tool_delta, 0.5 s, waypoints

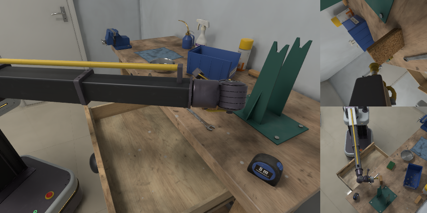R 200 303 547, 10 38 92, -33 88 -33, 40. Camera 1302, 1 58 81, 100 -1 0

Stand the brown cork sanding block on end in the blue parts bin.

R496479511438504464500
